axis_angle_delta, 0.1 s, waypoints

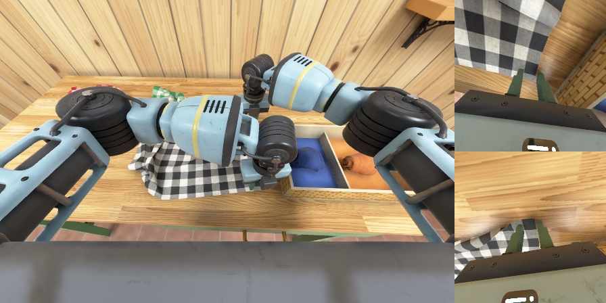R 638 -85 814, 0 0 -100, 9 -100 0, 28. L 382 -90 815, 0 0 -100, 14 -99 0, 28. Base. Head 0 55. Camera 205 0 1242, 57 0 -82, 0 -100 0

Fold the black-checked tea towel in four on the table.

right position: 0.0 0.0 -0.4; rotation: -0.83 0.31 0.46 0.7; gripper: 2.5
left position: 0.1 0.0 -0.4; rotation: 0.51 0.11 0.85 0.9; gripper: 2.5
base: 0.0 0.0 0.0
head: -0.2 -0.1
